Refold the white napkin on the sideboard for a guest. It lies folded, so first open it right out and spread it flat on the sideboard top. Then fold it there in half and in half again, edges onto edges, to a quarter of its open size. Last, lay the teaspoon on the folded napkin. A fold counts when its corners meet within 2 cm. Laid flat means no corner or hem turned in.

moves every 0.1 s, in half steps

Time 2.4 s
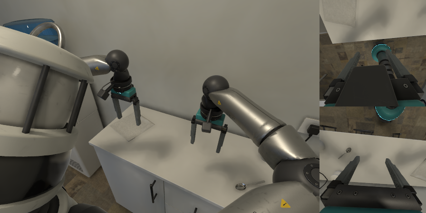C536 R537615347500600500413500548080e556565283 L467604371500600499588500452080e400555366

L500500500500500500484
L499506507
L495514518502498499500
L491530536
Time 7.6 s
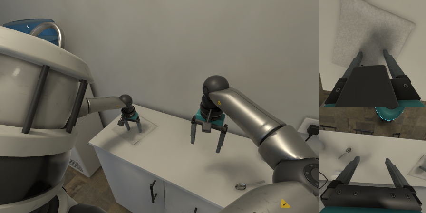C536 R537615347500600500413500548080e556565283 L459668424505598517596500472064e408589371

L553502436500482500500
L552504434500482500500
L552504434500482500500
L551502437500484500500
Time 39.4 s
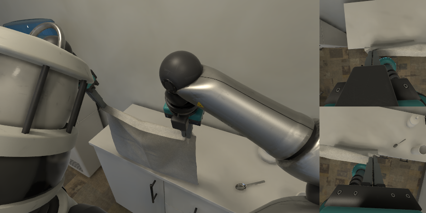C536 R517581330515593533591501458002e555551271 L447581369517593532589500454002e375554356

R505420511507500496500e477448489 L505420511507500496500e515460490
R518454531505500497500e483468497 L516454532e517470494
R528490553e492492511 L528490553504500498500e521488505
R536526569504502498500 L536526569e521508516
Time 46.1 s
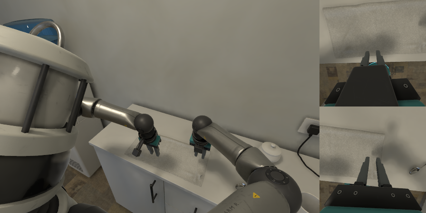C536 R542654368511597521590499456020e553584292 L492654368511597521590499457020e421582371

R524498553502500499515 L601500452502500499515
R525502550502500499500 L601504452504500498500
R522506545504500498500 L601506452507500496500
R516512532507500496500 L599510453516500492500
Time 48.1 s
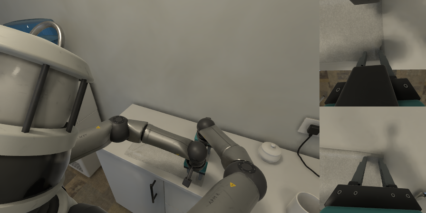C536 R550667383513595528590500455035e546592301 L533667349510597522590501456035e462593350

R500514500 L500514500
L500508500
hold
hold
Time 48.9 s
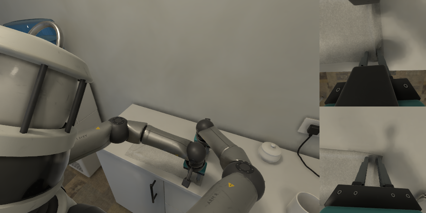C536 R550668383515595528589500455026e545593301 L533668349511597522590499456025e461594350

R496510500498500501490 L495508503499500503490
R496510500 L495508503
R497510499499498503503 L495508503501500502504
hold
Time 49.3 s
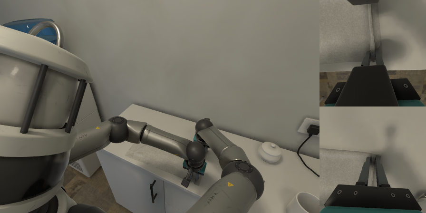C536 R550668383514595528590500456016e545593302 L532668349511597522590500456018e461594350

hold
hold
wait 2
R500510500500500500491 L496508502500500500490
R498510501500500500491 L496508502500500500490
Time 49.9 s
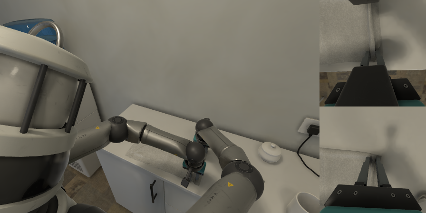C536 R549668383514595528590500456016e545593302 L532668349511597522590499456019e461594350

R496510500498500501492 L495508503499500503491
R496510500498500501495 L496508502499500503495
L496508502501500502495
L495506503501500502495
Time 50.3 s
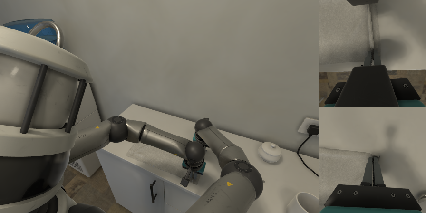C536 R549668383514595528590499456003e545593302 L532668349511597522590500456004e461594351

hold
hold
hold
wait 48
R497484499 L496482502
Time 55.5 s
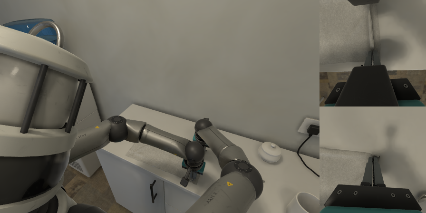C536 R549667383514595528590500456003e545593302 L531668349511597522590500456003e460594351

R496458500 L496456502
R497438504e509462496 L496436502
R498442501 L496440500
R498466501 L498464501
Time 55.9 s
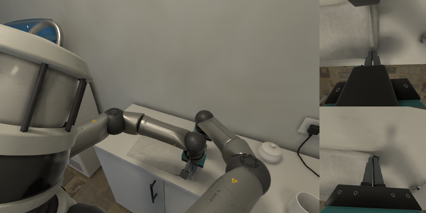C536 R548656384514595528590500456003e546587302 L530656350510597522590500456003e459587353

R500488500
L500500500
hold
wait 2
R502484499501500502500 L502484499499500498500
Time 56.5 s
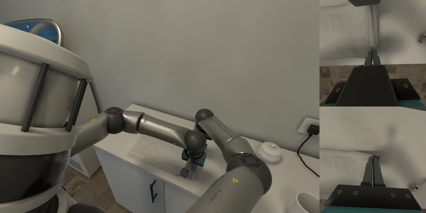C536 R548655384514595528590500456003e546586301 L530656350510597522590501456003e459586353

R504464498 L504462498500500496500
R509434496504498503500 L506434495501502493500
R510410493504498504500 L510412493500502491500
R513394491504498504500 L512394492499502489500
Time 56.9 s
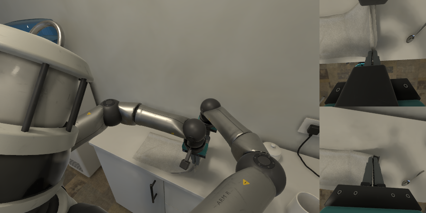C536 R550639382511595531590504457003e549580298 L532640348516596522589495455003e458580355

R512392492504498504500 L512390492497504490500
R513390491504498504500 L512390492499504489500
R513390491504498507500 L512390492499502489500
R513388491504498507500 L511388490499502489500
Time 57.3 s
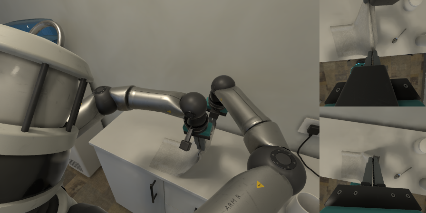C536 R553615380506594534590509458003e551571294 L535616347524595520587488453003e456568355

R512390492504498504500 L512388492499504489500
R510390493506498504500 L510390493497504490500
R508390494508498503500 L507390492498502492500
R506390495508498503500 L505390493496502493500
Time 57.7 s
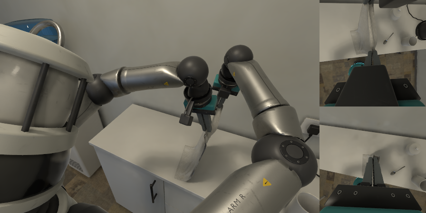C536 R555591379503592539591514460003e550561293 L537592345531593519585481451003e455556352

R503396496507498501500 L503396496496504493500
R487418506507498501500 L487418506496504493500
R469448518 L468448516e472486512
R448488530501498502500e472484525 L445488529e453508536
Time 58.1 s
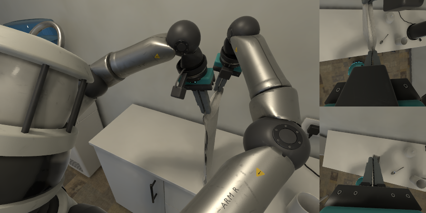C536 R550576381502590543591516462003e545553295 L532576347535592516583477450003e452549351

R432526538496500502500 L432526538
R426552541495500503500 L426552541502498504500
R423568543495500503500 L425568542504496507500
R427574538496500502500 L428574540504496507500
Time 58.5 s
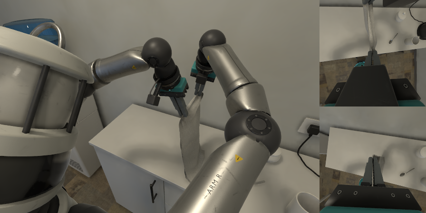C536 R535588390500592539591516462003e540555303 L517588356532593518585480451003e438556362

R429578537496500502500 L429578537504498507500
R429580537 L429580537504498507500
R431582536 L432582538504496509500
R433582535 L433582535503496510500
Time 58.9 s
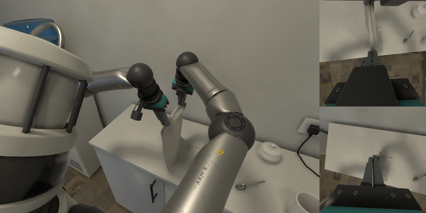C536 R519605398500593538591516462003e535562310 L502606364527594521587486452003e423566369

R433582535503500501500 L435584535502498508500
R435584535504500500500 L435584536504498507500
R436586534 L436586534504498507500
R438586533504500498500 L438586533504496507500
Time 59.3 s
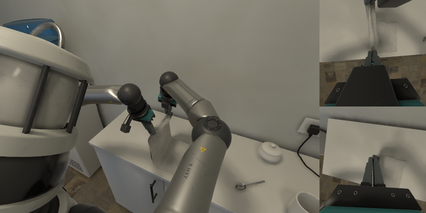C536 R506624406500592539591516462003e528571317 L488624371522595523588491453003e410575371

R442586531505500497500 L444586530504496507500
R465584520503500496500 L465584520
R493580504498502496500 L492582506
R529572486493504495500 L529572486499502498500
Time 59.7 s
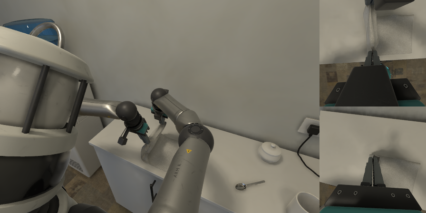C536 R500642409503592539591514461003e521580322 L482642375520595525589494454003e403584371

R558562469489504492500 L560562468497502495500
R580548458487506491500 L580548458496502491500
R582536457486506489500 L582536457496504491500
R562524467490504489500 L562522467496504493500
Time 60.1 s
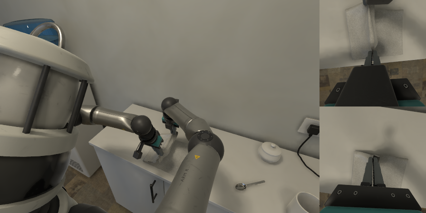C536 R516651400511595530590503457003e526584319 L498652366525594521587488452003e415592371

R540514478494502492500 L540514478497502495500
R519506488496502497500 L522506489
hold
R500500500
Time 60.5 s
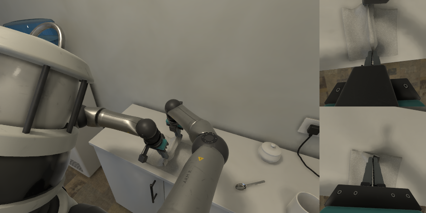C536 R520653398513595528590500456003e529584317 L502653364527594520587486452003e420593370

hold
hold
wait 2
R506504495499500498500 L507504496497502495500
R517508489499502498500 L515508490495504489500
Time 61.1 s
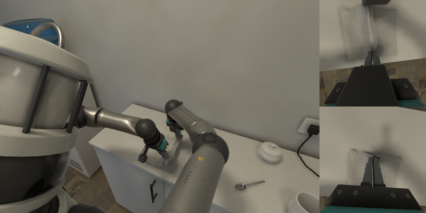C536 R520653397514595528590500456003e529584317 L503654363529594519586483452003e420594370

R530514483498504496500 L526514485490508485500
R539518479498504496500 L535518480486510480500
R541522475498504496500 L539520479482510478500
R543522474498504496500 L539520476481512476500
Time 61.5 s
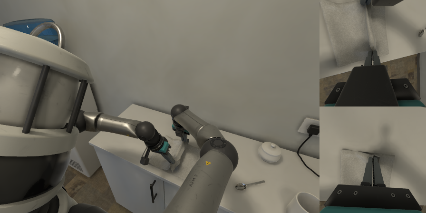C536 R528657392517595526588497453003e534585314 L510657359544590506579465449003e418599369

R541522475497504495500 L540520478483512475500
R541522475497504495500 L539520479484510477500
R532518480496504497500 L530516483487508482500
R522510487 L521510488492506488500
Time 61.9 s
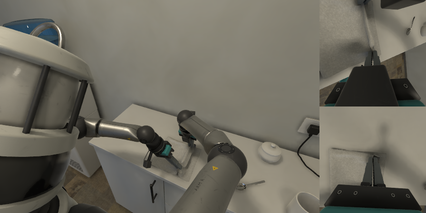C536 R536661388521595524587494450003e538587310 L518661355557582493568448448003e416605367

R511504495499502498500 L509504496496502493500
hold
L500500500
hold
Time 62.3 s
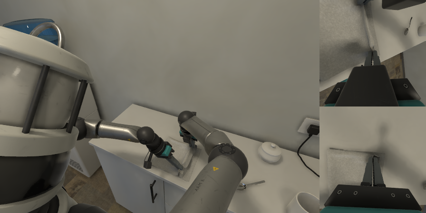C536 R537662387521595523586493450003e538587310 L518661354558581492567446449003e416606366

hold
hold
R498506501502498504500 L499508498503500505500
R498512501504498507500 L497518499505498511500
R499516498504498509500 L498522501509496518500
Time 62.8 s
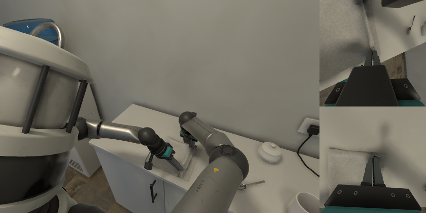C536 R537663387519595525587496451003e539588309 L518663354555583494569450448003e418606366

R497514499504498507500 L498522501511494522500
R498512501503498505500 L500514500512492525500
R500508500 L499508498514490529500
R500506500 L497506499515490530500
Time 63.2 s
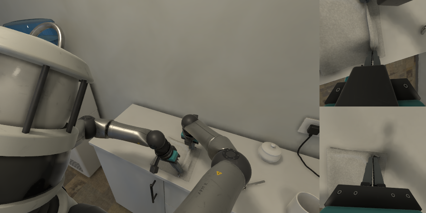C536 R537665387515595527587500452003e540590308 L518667354539592505580469448003e428604365

R500506500 L497504499516492528500
R500508500 L497506499514492529500
R500510500 L498508501513492527500
R500512500 L500508500510494520500
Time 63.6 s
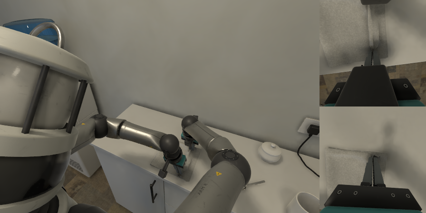C536 R537667387515595527587500452003e540590308 L517668354519597517587492451003e441600362

R498512501 L500508500507496514500
L499506498
L500506500
L500506500
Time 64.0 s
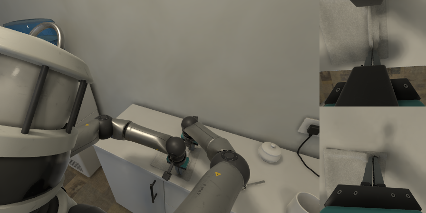C536 R536667387515595527587500452003e539591308 L517668354512597521588499453003e445600360

hold
R500506500500500500506 L500506500500502500506
R501508497 L502506499
R503508496500500500508 L504506498499500498505
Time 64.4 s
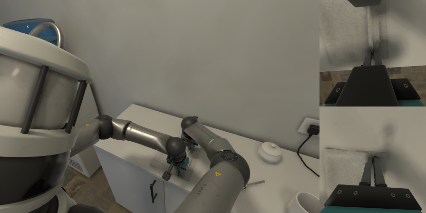C536 R536667387515595528588500452011e540591308 L518668354512597521588499452012e445600360

R507508496 L505506497
R509508496497500499505 L505506497498500501505
R511508495 L507506496
R510508493 L505504497
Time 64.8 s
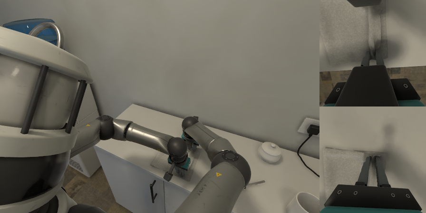C536 R537667387515595527588500452017e540591308 L519668354512597521588500453017e447600359

hold
L503506496
hold
hold
R507508496499500498506 L504506498499502498506
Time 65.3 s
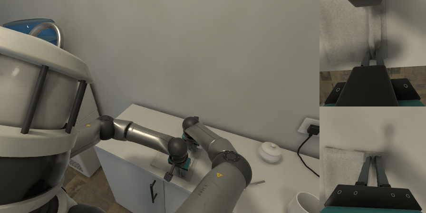C536 R538667387515595527588500452017e540591307 L519668354512597521588500453017e447600359

R509508496499500498511 L507506496499502498511
R511508495 L507506496
R508508494498500501508 L506506495497500499506
R508508494 L506506495
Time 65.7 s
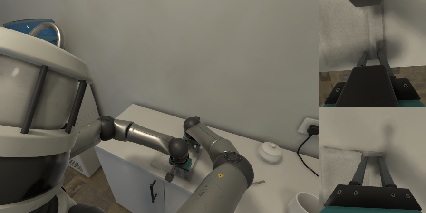C536 R539667386515595527588500452034e541591307 L520668353513597521588499452034e448600359

R508508494 L507506496
hold
hold
hold
R504498498 L501494497
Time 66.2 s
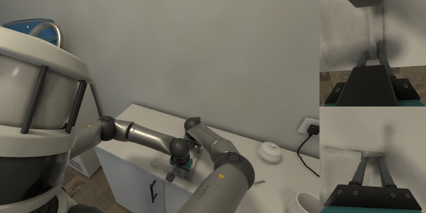C536 R539667386515595527588500452034e541591306 L521668353513597521588499452034e448600358

R504484498 L501482497
R502464499e506472499 L503462501
R500448500 L500448500
R502446499 L500448500
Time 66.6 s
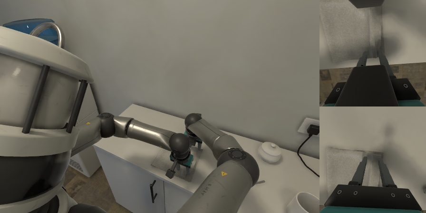C536 R540661385515595527588499452035e543586306 L521661352513597520588498452034e448596360

R502456499 L500456500
R500474500 L500474500
hold
hold
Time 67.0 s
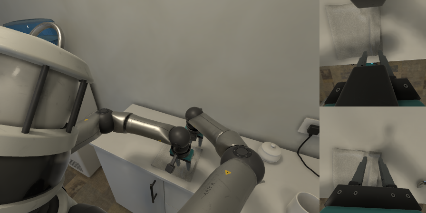C536 R540655385515595527588499452035e544583305 L521655352513597520588498452034e448593360

hold
R506498495497504499500 L487492504
R514494488496508500500 L470482512
R524488481493512499500 L447468524498500501500
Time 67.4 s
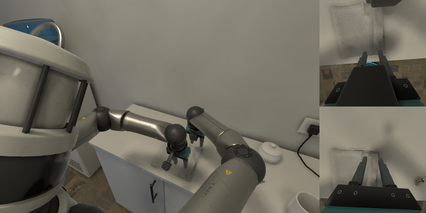C536 R542654383516596524586498448035e544582305 L516652354513597520588498452034e445592362

R535484472490516498500 L427458529497500504500
R539482467490518498500 L417452535497500504500
R540482464488520499500 L412450535496500504500
R542480464488520499500 L410448535496500504500
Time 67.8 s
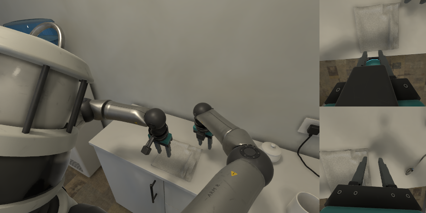C536 R550650376520597514578493437035e546580303 L498642362511598517588499452034e429586369

R542480464488520499500 L409448536497500504500
R544484463491522500500 L405452538497500504500
R544490463495522503500 L407456537497500504500
R546494462497520504500 L403462539
